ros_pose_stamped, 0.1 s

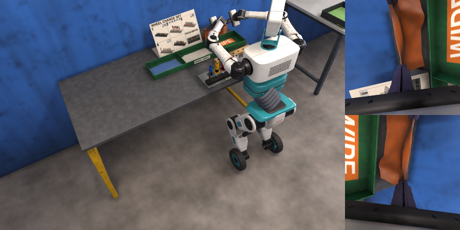R 775 -142 943, 76 2 -64, 64 2 76, 2. L 770 46 943, 76 2 -64, -64 -2 -76, 3. Base. Camera -1051 1111 2264, 62 -22 -76, -42 -90 -8
right_pose: {position: {x: 0.7747, y: -0.1417, z: 0.9426}, orientation: {x: 0.632, y: 0.650, z: 0.302, w: 0.295}}
right_gripper: {position: 0.0025}
left_pose: {position: {x: 0.7703, y: 0.0461, z: 0.9433}, orientation: {x: -0.651, y: 0.631, z: -0.294, w: 0.302}}
left_gripper: {position: 0.0025}
base: {forward: 0.0000, left: 0.0000, turn_left: 0.000}

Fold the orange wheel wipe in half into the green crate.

right_pose: {position: {x: 0.7747, y: -0.1413, z: 0.9406}, orientation: {x: 0.632, y: 0.650, z: 0.302, w: 0.295}}
right_gripper: {position: 0.0002}
left_pose: {position: {x: 0.7703, y: 0.0461, z: 0.9404}, orientation: {x: -0.651, y: 0.631, z: -0.294, w: 0.303}}
left_gripper: {position: 0.0000}
